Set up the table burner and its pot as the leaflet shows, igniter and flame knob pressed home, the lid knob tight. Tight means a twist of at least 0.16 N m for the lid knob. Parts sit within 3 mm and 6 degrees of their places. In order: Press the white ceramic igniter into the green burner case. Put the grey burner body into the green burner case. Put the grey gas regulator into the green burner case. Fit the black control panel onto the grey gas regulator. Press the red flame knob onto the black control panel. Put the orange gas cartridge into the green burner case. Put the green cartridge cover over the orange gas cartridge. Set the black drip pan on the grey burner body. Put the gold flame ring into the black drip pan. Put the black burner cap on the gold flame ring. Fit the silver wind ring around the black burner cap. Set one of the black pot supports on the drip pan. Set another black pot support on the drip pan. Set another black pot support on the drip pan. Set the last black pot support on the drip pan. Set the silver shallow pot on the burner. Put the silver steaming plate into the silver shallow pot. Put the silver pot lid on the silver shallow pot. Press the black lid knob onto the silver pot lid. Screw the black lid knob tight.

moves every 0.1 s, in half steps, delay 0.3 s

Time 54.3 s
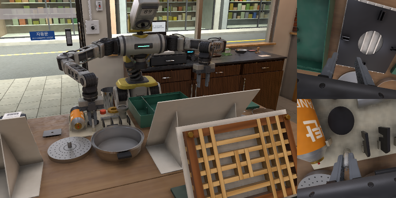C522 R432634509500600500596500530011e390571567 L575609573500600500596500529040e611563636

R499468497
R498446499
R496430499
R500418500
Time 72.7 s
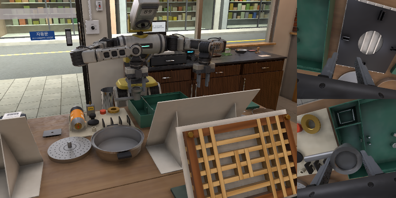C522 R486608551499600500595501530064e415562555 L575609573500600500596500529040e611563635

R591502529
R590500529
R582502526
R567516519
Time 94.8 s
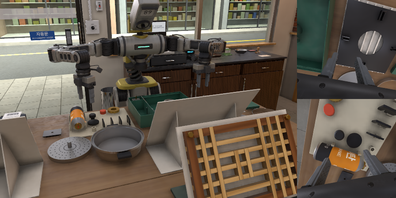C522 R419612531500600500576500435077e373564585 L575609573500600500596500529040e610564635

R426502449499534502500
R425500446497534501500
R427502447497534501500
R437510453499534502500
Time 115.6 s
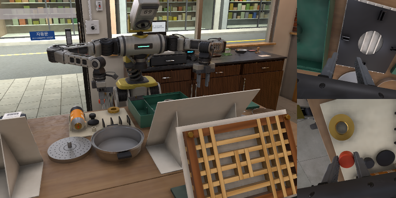C522 R434624560500600500530500404033e369564591 L575609573500600500596500529040e610563635

R563488518
R571498521e550504436
R575502522
R577500521
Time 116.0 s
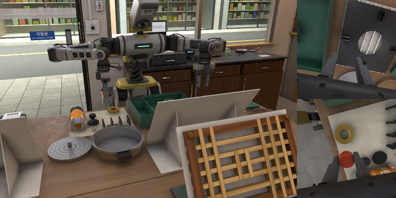C522 R442614563500600500530500404033e373563584 L575609573500600500596500529040e610563635

R579500523
R580502526
R586504526
R588504526
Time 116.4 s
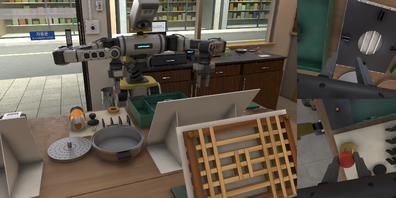C522 R458614567500600500530500404033e386565570 L575609573500600500596500529040e610563635

R563510518e570502470
R532514510
R510516501
R501518498
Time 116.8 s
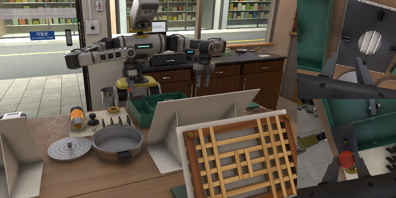C522 R477614573500600500530500404033e407567558 L575609573500600500596500529040e610563635

hold
hold
hold
R498502499
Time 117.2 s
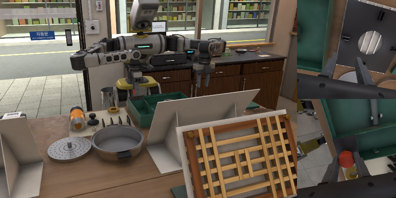C522 R481617574500600500530500404033e411568556 L575609573500600500596500529040e610564635

hold
R500504500
R501504498
R501506498
hold
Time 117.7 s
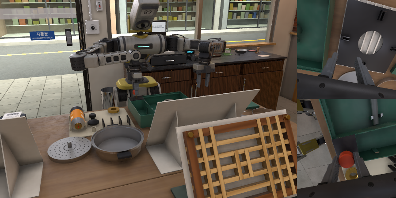C522 R480619574500600500530500404033e410568556 L575609573500600500596500529040e610564635

R500504500
R503504499
hold
R500502500
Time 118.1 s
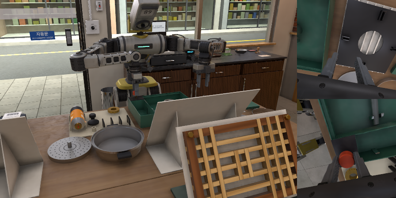C522 R481620574500600500530500404033e411569556 L575609573500600500596500529040e610564635

R498504499
R498504499
R500504500
R500504500
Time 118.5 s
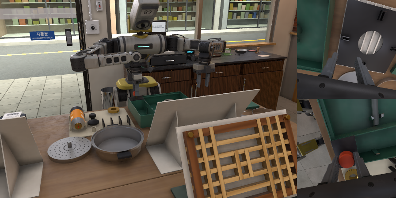C522 R481620573500600500530500404033e411569556 L575609573500600500596500529040e610564635

R500504500
R500506500
R500506500
R498504499
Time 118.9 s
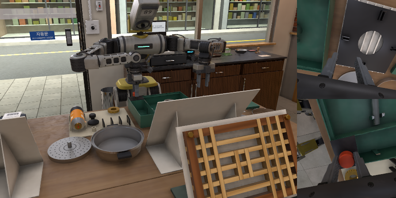C522 R481621573500600500530500404033e410570556 L575609573500600500596500529040e610564635

R498504499
R501506498
R501508498
R500500500
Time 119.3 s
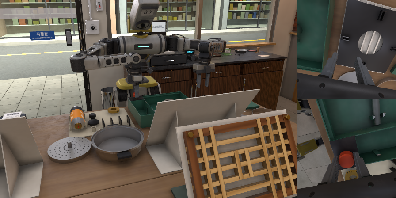C522 R481622573500600500530500404033e410570556 L575609573500600500596500529040e610564635

hold
hold
hold
hold
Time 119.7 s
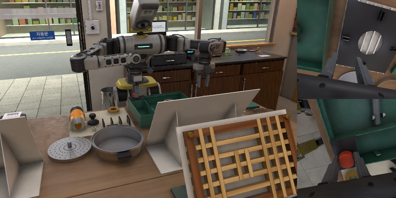C522 R481622573500600500530500404033e410570556 L575609573500600500596500529040e610564635

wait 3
R502502501
R502504501
R500506500
R500506500
R500504500
hold
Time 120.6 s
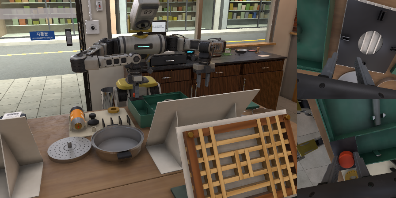C522 R481623573500600500530500404033e411571556 L575609573500600500596500529040e610564635

R499504502
hold
R500504500
hold
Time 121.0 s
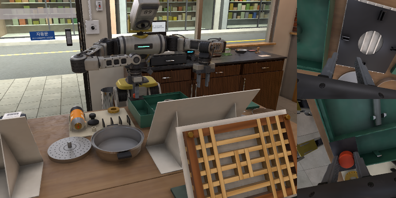C522 R481624573500600500530500404033e411571556 L575609573500600500596500529040e610564635

R501504498
R501504498
R500504500
R500504500
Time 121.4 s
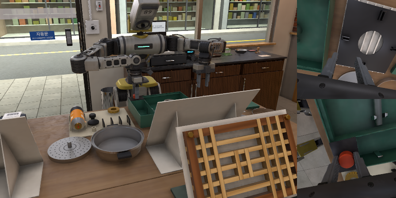C522 R481625573500600500530500404033e411572557 L575609573500600500596500529040e610564635

hold
R500504500
R502506501
R500508500
R500510500
R500512500
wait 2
R500510500
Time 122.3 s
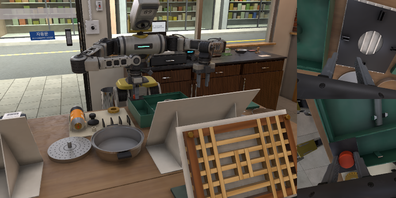C522 R481625573500600500530500404033e411572557 L575609574500600500596500529040e610564635

R500506500
R502504501
R502500501
R502498501
R502496501
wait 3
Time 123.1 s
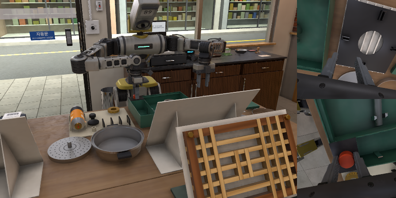C522 R481625573500600500530500404033e411572556 L575609573500600500596500529040e610564635

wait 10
R500502500
R500504500
R500504500
hold
hold
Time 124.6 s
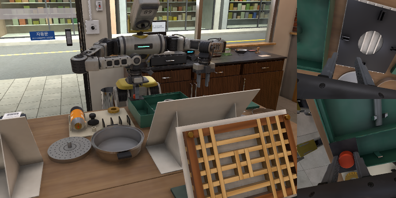C522 R481625573500600500530500404033e411572556 L575609573500600500596500529040e610564635

R500502500500500500517
hold
hold
hold
hold
